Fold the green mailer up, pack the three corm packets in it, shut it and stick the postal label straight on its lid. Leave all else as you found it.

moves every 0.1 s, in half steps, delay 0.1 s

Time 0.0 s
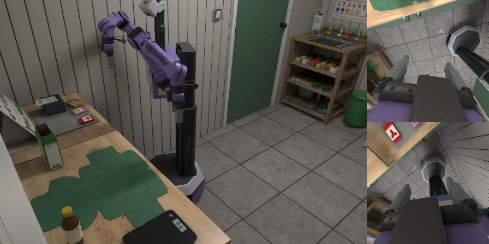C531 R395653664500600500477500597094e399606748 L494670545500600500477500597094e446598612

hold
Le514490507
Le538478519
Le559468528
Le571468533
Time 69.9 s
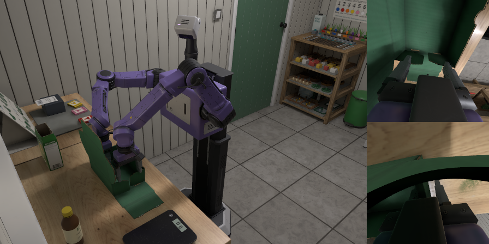C531 R409722527500600501439499579036e399653607 L445705484501600500580499560084e508602507

hold
hold
hold
hold
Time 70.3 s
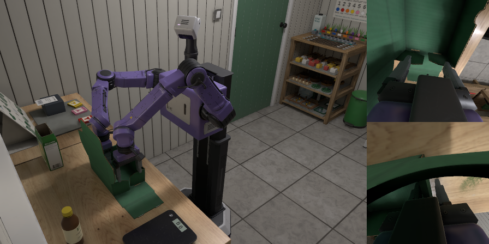C531 R410721526500600501439499579036e399652607 L445705483500600500580500560084e508602508

R503484497500502500500 L497524505
R507464496500502500503 L492522510
R507434496e505464503 L490522515
R503416497500502500497e507458502 L488518518
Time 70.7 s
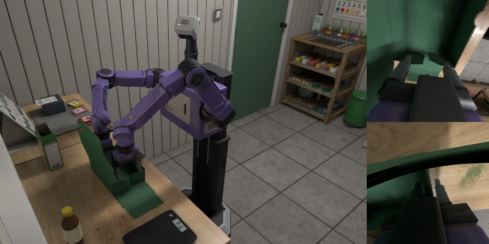C531 R411717526500600500439499580039e399650607 L445705484500600500580500560084e508602508

R500408494e509456502 L489512513
R500416492e510460499 L492504508
R502446491 L495490503
R501478496502500499466 L499476498501500502496
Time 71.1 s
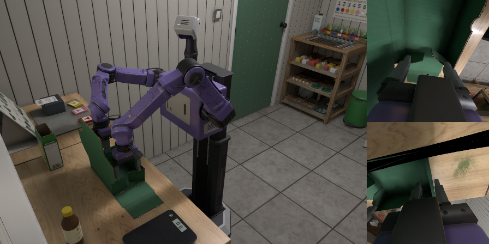C531 R411702525499600500440500580034e401643608 L443705486501600500580500560086e507602509

R500504500 L512474491
R501514502 L525480479500496500485
R500520500 L543486459502476499500
R500522500 L557490443502452499485
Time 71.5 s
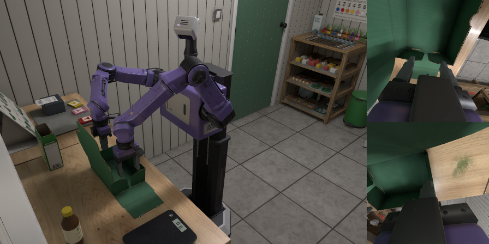C531 R411701525500600501440499580000e401641607 L446701484500600500579500561066e510600509

R499518498 L563494433500432500500
L564500429500422500485
L559506428499416498500
R501502502 L557514427499416498485
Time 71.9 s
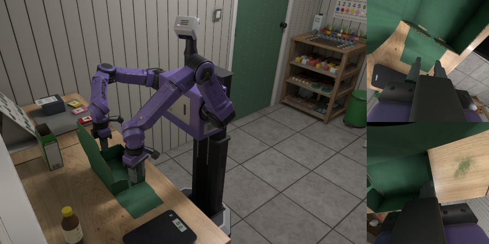C531 R411704524500600501440499580000e401642607 L457700472500600500548500588036e515598509

L551524426499416498500
L546534425498416501487
L539546429498416501500
R500504500 L534554433498416501493e459532480
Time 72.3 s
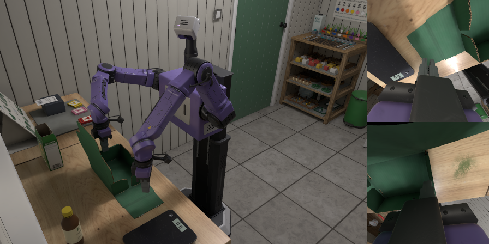C531 R411704524500600501440499580000e401642607 L466704459500600500497500600007e514599507

R500510500 L526556441499416498500
R500518500 L518552452499420498500
R499524502 L513544463498440501500
R499526502 L509536473498462501500
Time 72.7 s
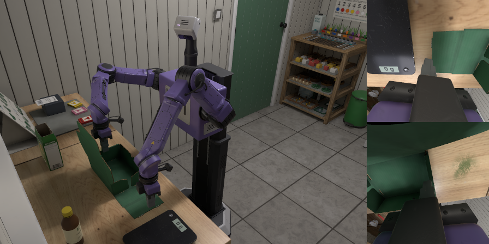C531 R411704524499600500440499580000e401643607 L471714449501600501449500586000e507605503

R499526502 L506522482
L498512492500494500500
hold
R498502501
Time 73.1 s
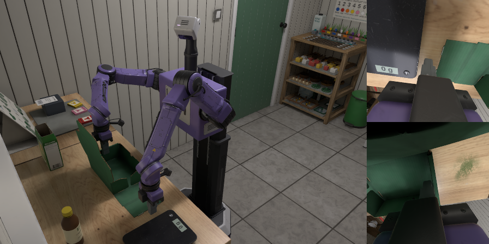C531 R411708524500600501440499580000e401644607 L472718446500600500439500579000e505608500

hold
L502498501
hold
L501500502
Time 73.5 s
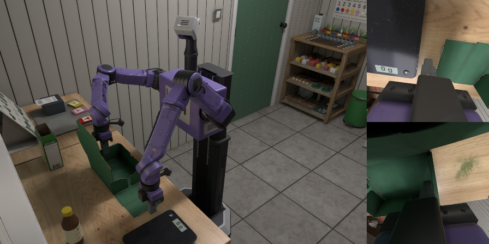C531 R411708525500600501440499580000e401644607 L472718446500600500439500579000e505608501

R501500502 L502498501
hold
hold
hold
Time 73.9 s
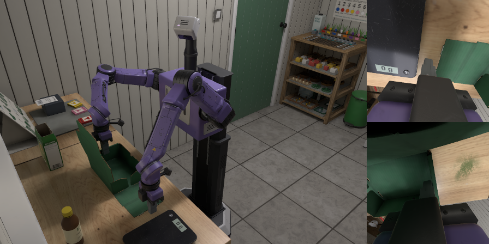C531 R411708525500600501440499580000e401644607 L472717446500600500439500579000e505608501

hold
R499482498500496500500e500498500 L476490527500498500500
R499464498e502490501 L451478557500496500500
R492462510500496500500e499488513 L425476582
R486476525 L415482591
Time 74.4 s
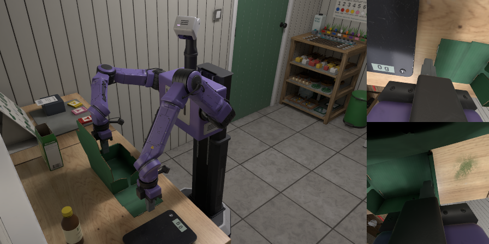C531 R411704524500600501439499579000e401643608 L467715452500600500438500578000e502606507

R485498523 L408490595
R493512512 L409496593e474506542
R499522502 L424500580e482504526
R502522499 L443504567e494502508
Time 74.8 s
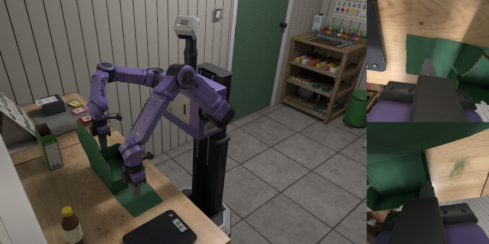C531 R409703528500600501438499579000e400643610 L452713467500600499438501578000e498607514

R502522499 L458504553e499502498
R502524499 L464504545e500502494
R502526499 L468504535e498502501
L473502530e493504506
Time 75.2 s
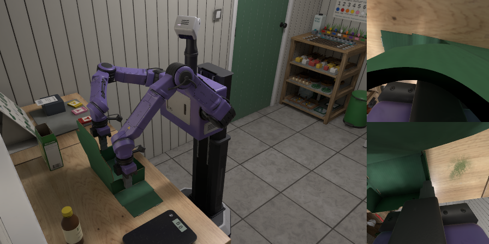C531 R409704528499600500438499579000e400643610 L444714477500600500438501578000e497607516

R500522500 L482502519
R500518500 L495500503
L521500471
L548498439
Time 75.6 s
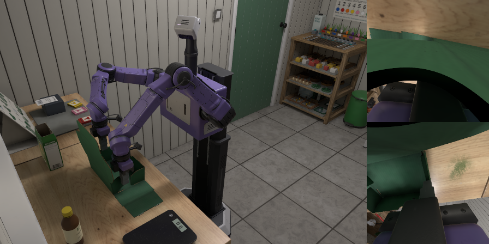C531 R409704528500600501438499579000e400643610 L440714482500600500438500578000e496608516

L572498414
L588500402
L597504399
L600510403
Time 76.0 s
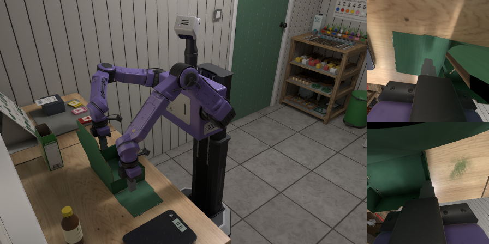C531 R409704528500600501438499579000e400643610 L452714469500600500438500578000e502605509

L594518411
L581526422
L552522449
L524512475
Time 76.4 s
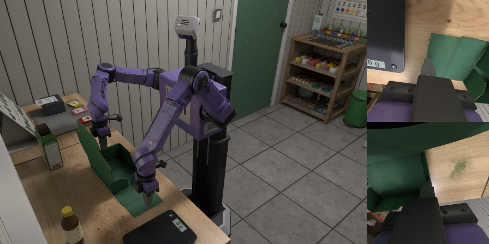C531 R409704528499600501438499579000e400643610 L469716453500600500438499578000e510605499

hold
hold
hold
hold
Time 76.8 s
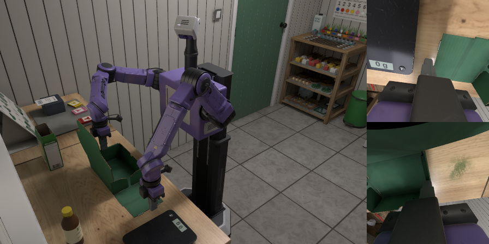C531 R409704528500600501438499579000e400643610 L472717450500600500438500578000e511606497

hold
L496502499
L495502497
L495502497
hold
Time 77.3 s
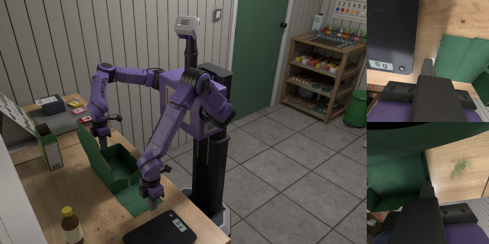C531 R409704528499600501438499579000e400643610 L472717450500600500438500578000e511606497

hold
L494518500
L492534502
L490540503
L492532502
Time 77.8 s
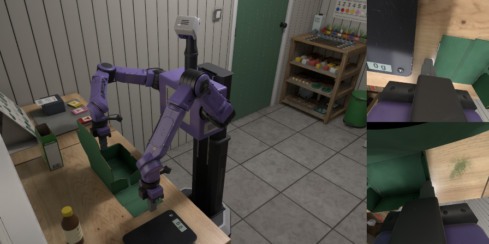C531 R409704528500600501438499579000e400643610 L471720450500600500438500578000e510607496

L493518504
L492508508
L489508513
L484508519
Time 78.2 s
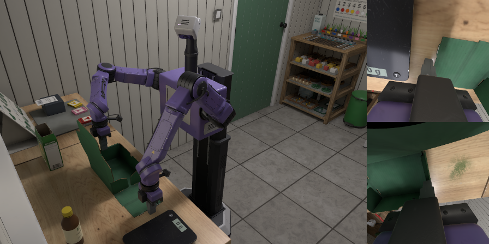C531 R409704528499600501438499579000e400643610 L471723451500600499438501578000e508609496

L486502516502500501500
L489492513505500503500
L490478509510498508500
L489462511515500510500
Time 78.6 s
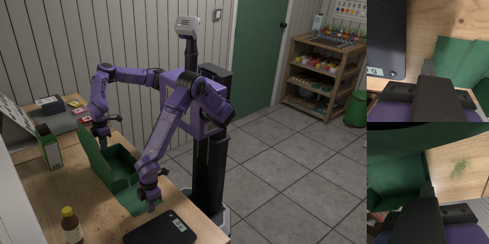C531 R409704528499600501438499579000e400643610 L469723452500600500438500578000e508608497

L483448515515500510500
L480438520
L476430527500500500500
L471426533490500494500
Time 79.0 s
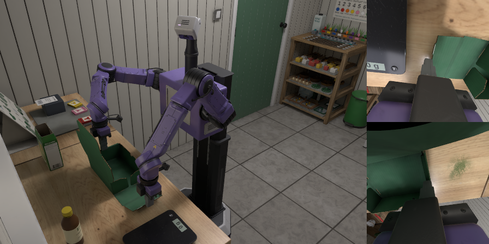C531 R409704528499600501438499579000e400643610 L468714454495600507438492578000e514605496

L465424540482500486500
L465430540476500481500
L488454509479500483500
L517486473
